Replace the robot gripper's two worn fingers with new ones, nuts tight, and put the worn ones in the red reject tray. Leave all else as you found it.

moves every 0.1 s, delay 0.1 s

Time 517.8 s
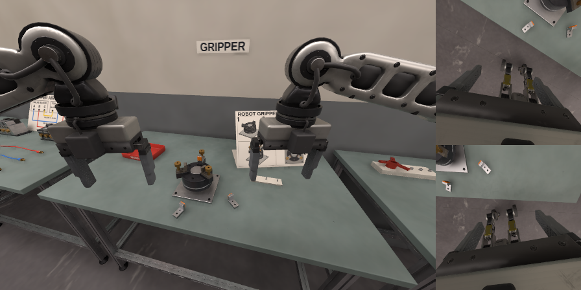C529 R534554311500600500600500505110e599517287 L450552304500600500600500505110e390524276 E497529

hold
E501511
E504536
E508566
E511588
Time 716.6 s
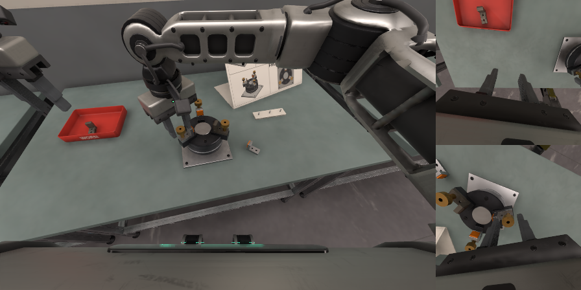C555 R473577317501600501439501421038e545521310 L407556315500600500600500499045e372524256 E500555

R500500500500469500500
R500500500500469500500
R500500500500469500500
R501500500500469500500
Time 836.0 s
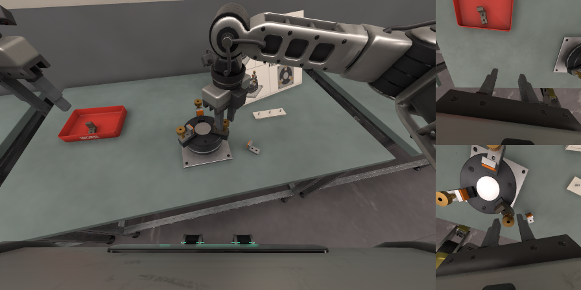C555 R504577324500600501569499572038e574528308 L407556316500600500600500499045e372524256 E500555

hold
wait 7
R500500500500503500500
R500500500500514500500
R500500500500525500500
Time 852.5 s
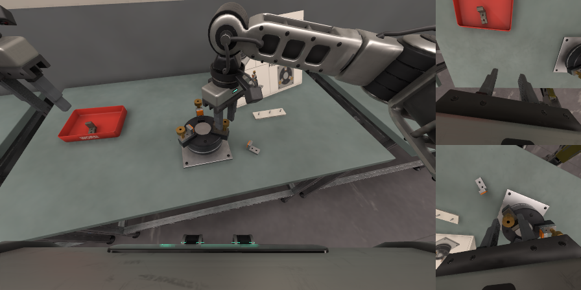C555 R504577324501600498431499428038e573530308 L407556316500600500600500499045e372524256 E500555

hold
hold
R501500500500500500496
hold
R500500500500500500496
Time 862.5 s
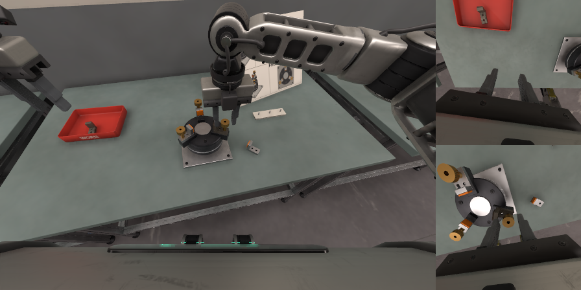C555 R504577324501600501600499507038e574529308 L407556316500600500600500499045e372524256 E500555

R500500500500531500500
R500500500500531500500
R500500500500531500500
R500500500500531499500
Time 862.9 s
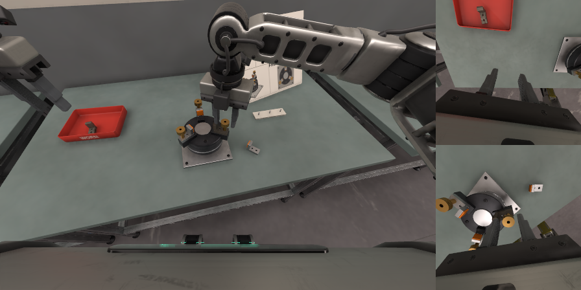C555 R504577324501600500592499462038e574529308 L407556316500600500600500499045e372524256 E500555

R500500500500531499500
R500500499501531500500
R500500499501531500500
R500500500500531500500
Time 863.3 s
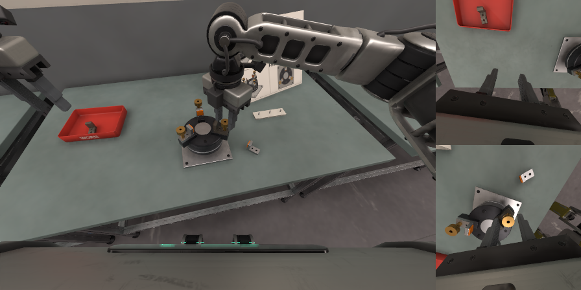C555 R504577324502600500565499424038e573530308 L407556315500600500600500499045e372524256 E500555

R500500501500531500500
R500500500500531500500
R500500500500531500500
R500500500500531500500
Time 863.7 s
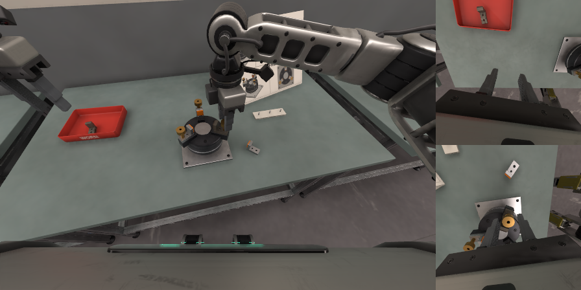C555 R504577324502600499524499403038e573530308 L407556315500600500600500499045e372524256 E500555

R500500500500531500500
R500500500500531500500
R500500500501531500500
R500500500501531500500
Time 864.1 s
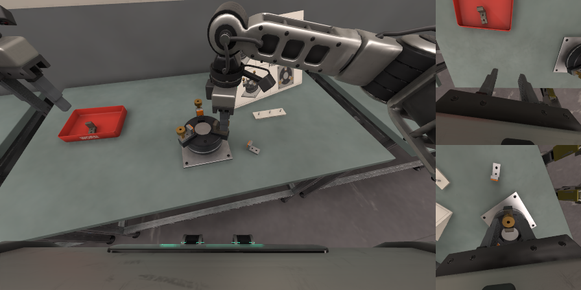C555 R504577324502600499478499402038e573530308 L407556316500600500600500499045e372524256 E500555

R500500499500531500500
R500500500500532500500
R500500500500528500500
R500500500500516500500
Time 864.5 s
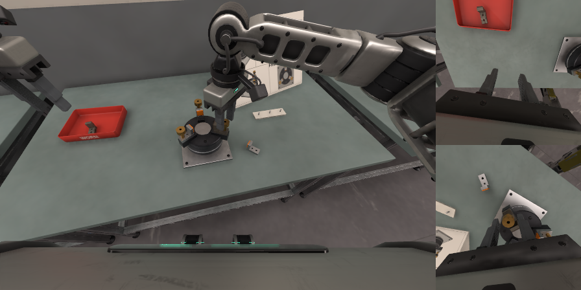C555 R504577324501600499437500422038e573531308 L407556316500600500600500499045e372524256 E500555

hold
hold
hold
R499500500
hold
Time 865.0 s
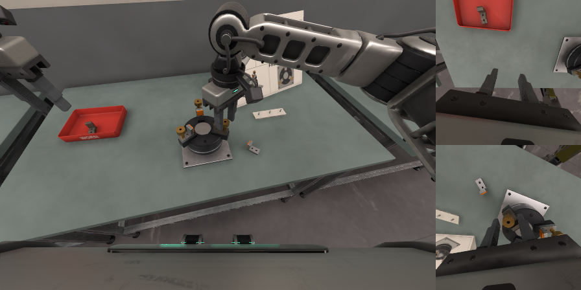C555 R504577324501600498430499428038e574531308 L407556316500600500600500499045e372524256 E500555

hold
R500500500500500500496
hold
R500500500500500500496
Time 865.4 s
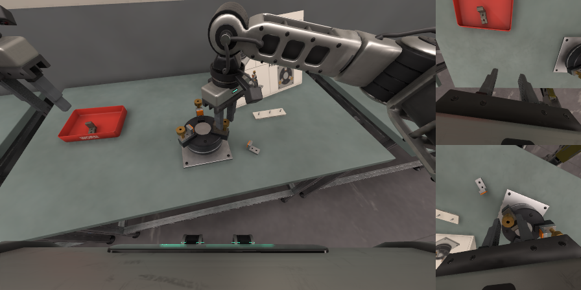C555 R504577324501600498430499428034e573531308 L407556316500600500600500499045e372524256 E500555

hold
R500500500500500500496
hold
R500500500500500500496
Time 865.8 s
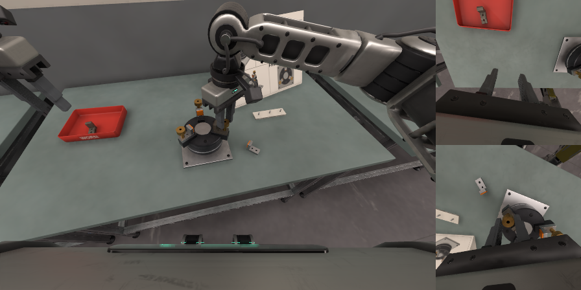C555 R504577324501600498430500428026e573531308 L407556316500600500600500499045e372524256 E500555

hold
R500500499500500500496
hold
R500500500500500500496
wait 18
R500500500500495500500
R500500500500480500500
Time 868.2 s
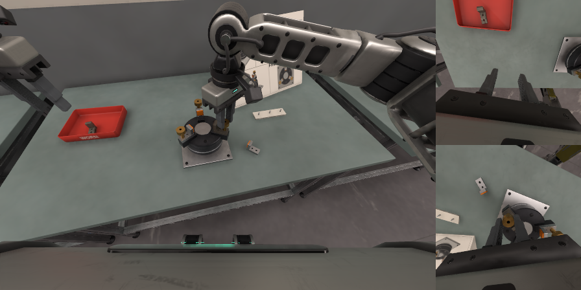C555 R504577324501600499430500428024e573531308 L407556316500600500600500499045e372524256 E500555

R500500500500466500500
R500500500500460500500
R500500500499460500500
R500500500499460500500
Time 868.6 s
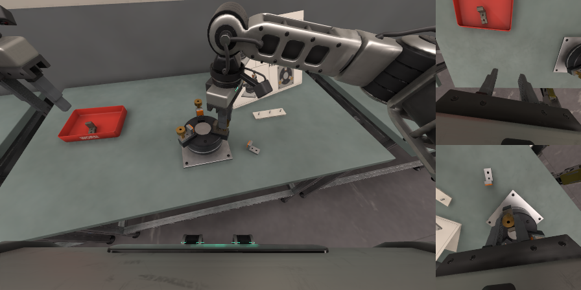C555 R504577324502600499466500406024e573530308 L407556316500600500600500499045e372524256 E500555

R500500500500460500500
R500500500500460500500
R500500500499460500500
R500500500499460500500
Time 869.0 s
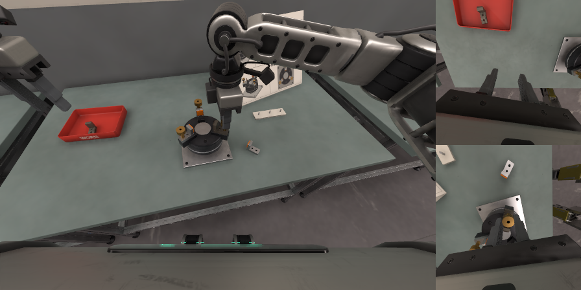C555 R504577324502600500524499403024e573530308 L407556316500600500600500499045e372524256 E500555

R500500500499459500500
R500500500500459500500
R500500500500460500500
R500500500499460500500
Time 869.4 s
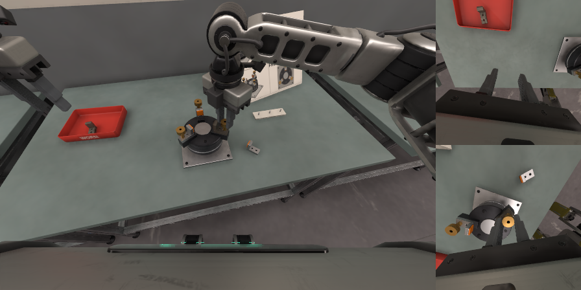C555 R504577324502600501575499434024e573530308 L407556316500600500600500499045e372524256 E500555

R500500500499460500500
R500500500500460500500
R500500500500460500500
R500500500500460500500
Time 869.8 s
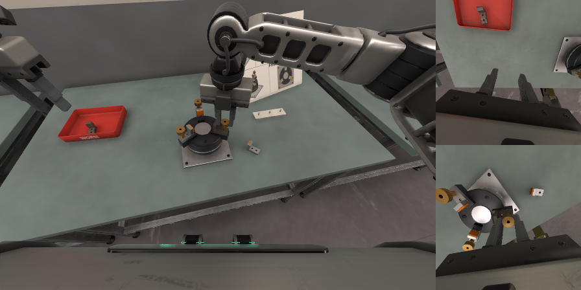C555 R504577324501600501599499487024e574529308 L407556316500600500600500499045e372524256 E500555

R500500500500460500500
R500500500500460500500
R500500500499460500500
R500500500499464500500
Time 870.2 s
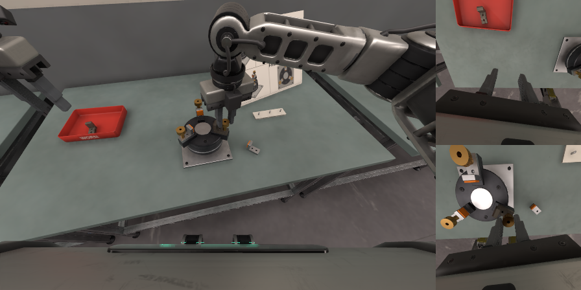C555 R504577324500600502589499545024e574529308 L407556316500600500600500499045e372524256 E500555

R500500500500479500500
hold
hold
R500500500500500500500
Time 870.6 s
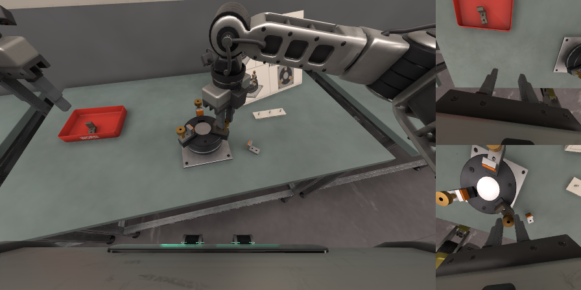C555 R504577324500600501569499572024e574529308 L407556316500600500600500499045e372524256 E500555

hold
R500499500
hold
hold
R500498500
R500500500
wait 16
R500500500500500500515
R500500500500500500514
hold
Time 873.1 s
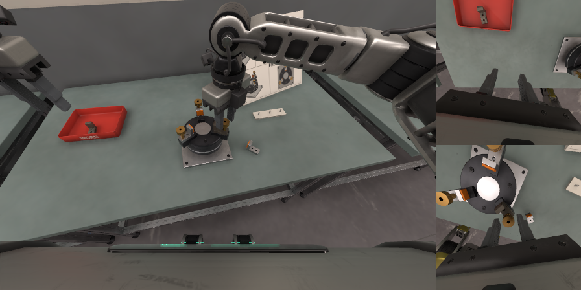C555 R504577324500600501569499572039e574529308 L407556316500600500600500499045e372524256 E500555

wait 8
R500500500500500500496
hold
hold
R500500500500500500496
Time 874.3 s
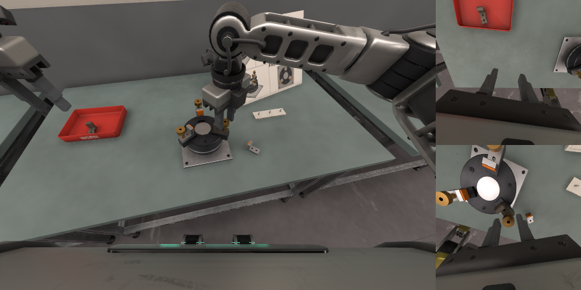C555 R504577324500600501569499572034e574529308 L407556316500600500600500499045e372524256 E500555

hold
R500500500500500500496
hold
R500500500500500500496
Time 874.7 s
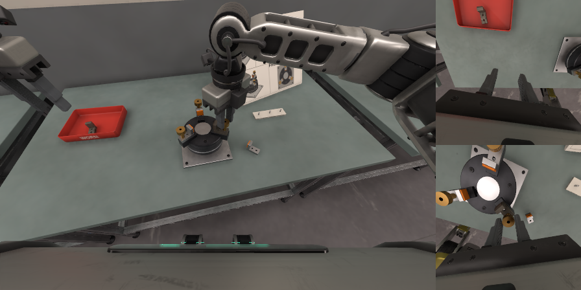C555 R504577324500600501569499572026e574529308 L407556316500600500600500499045e372524256 E500555

hold
R500500500500500500496
hold
R500500500500500500496
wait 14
R500500500500500500514
hold
hold
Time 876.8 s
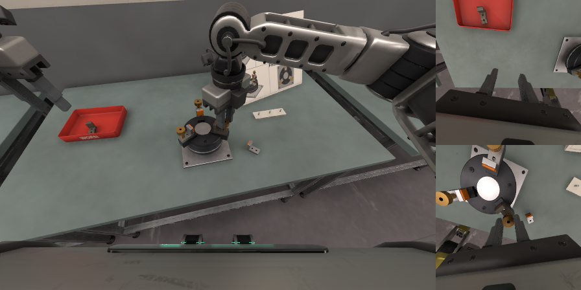C555 R504577324500600501569499572036e574529308 L407556316500600500600500499045e372524256 E500555

hold
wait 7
R500500500500507500500
R500500500500519500500
R500500500500528500500
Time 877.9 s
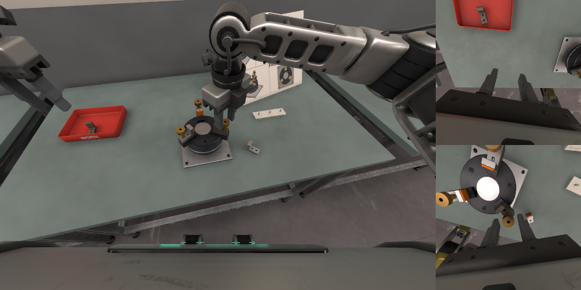C555 R504577324500600501572499569038e574529308 L407556316500600500600500499045e372524256 E500555

R500500500500531501500
R500500500500531501500
R500500500500531500500
R500500500500531500500
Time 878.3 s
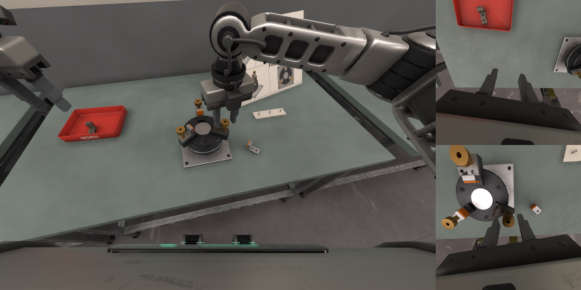C555 R504577324500600501595500533038e574529308 L407556316500600500600500499045e372524256 E500555

R500500500500531500500
R500500500500531501500
R500500500500531501500
R501500500500531500500
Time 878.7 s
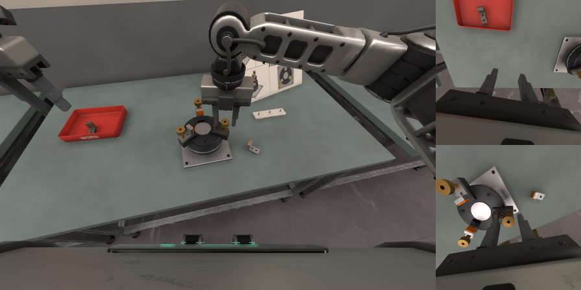C555 R504577324500600501598500481038e574530308 L407556316500600500600500499045e372524256 E500555

R501500500500531500500
R500500500500531500500
R500500500500531500500
R499500500500531501500
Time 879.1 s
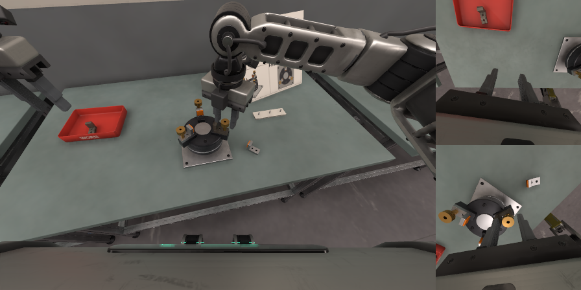C555 R505577324500600501583500444038e574530308 L407556316500600500600500499045e372524256 E500555

R500500500501532501500
R500500500500532500500
R500500500500531500500
R500500500500531500500
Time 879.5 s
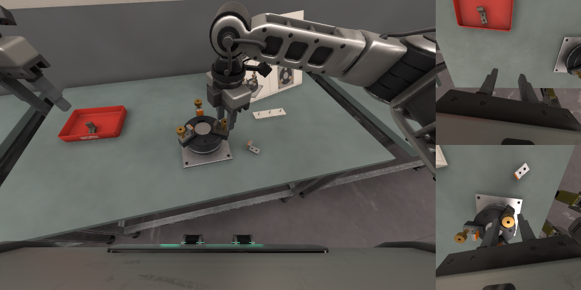C555 R504577324500600501548501412038e574530308 L407556315500600500600500499045e372524256 E500555

R500500500500531501500
R500500500500531501500
R500500500500531500500
R500500500500531500500
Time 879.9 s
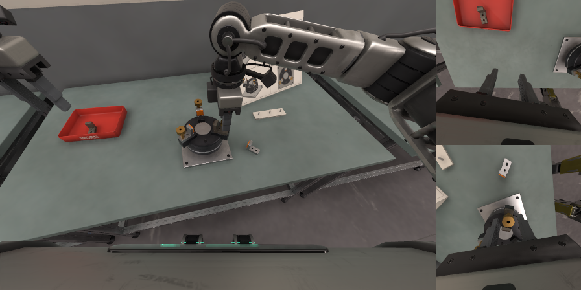C555 R504577324500600501498501400038e574531308 L407556316500600500600500499045e372524256 E500555

R500500500500531500500
R500500500500531500500
R499500500501531501500
R499500500501531501500
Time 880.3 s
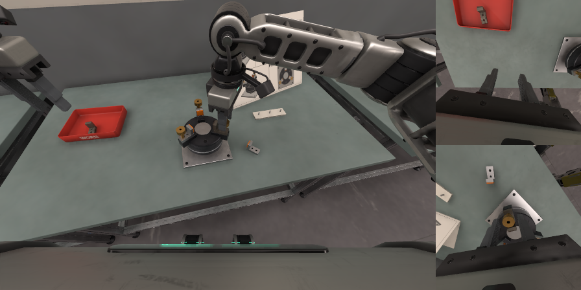C555 R504577324501600501458501409038e574531308 L407556316500600500600500499045e372524256 E500555

R500500500500524500500
R500500500500512500500
hold
hold
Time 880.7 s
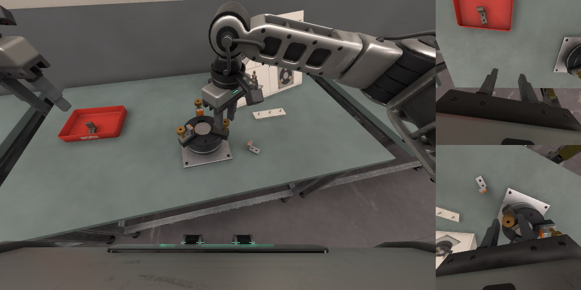C555 R504577324500600502431501428038e574531308 L407556316500600500600500499045e372524256 E500555

hold
R501500500
hold
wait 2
R500500500500500500496
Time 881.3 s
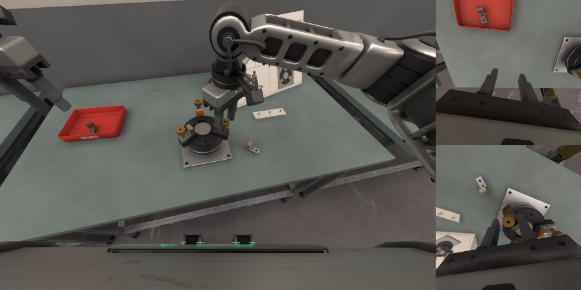C555 R504577324500600502431501428038e574532308 L407556316500600500600500499045e372524256 E500555

hold
R500500500500500500496
hold
R500500500500500500496
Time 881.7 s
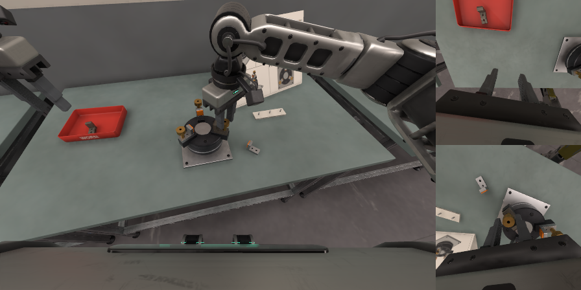C555 R504577324500600502431501428030e574532308 L407556316500600500600500499045e372524256 E500555

hold
R500500500500500500496
hold
R500500500499500500496
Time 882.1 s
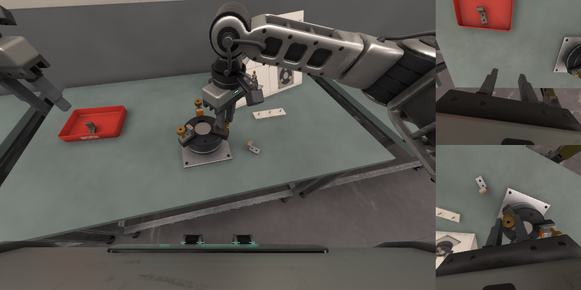C555 R504577324500600502431501428024e574531308 L407556316500600500600500499045e372524256 E500555

hold
R500500500500500500496
hold
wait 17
R500500500500496500500
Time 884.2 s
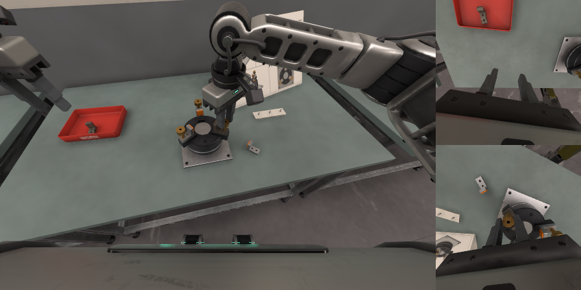C555 R504577324500600501431501428024e574532308 L407556316500600500600500499045e372524256 E500555

R500500500500490500500
R500500500500486500500
R500500500500485500500
R500500500500484500500
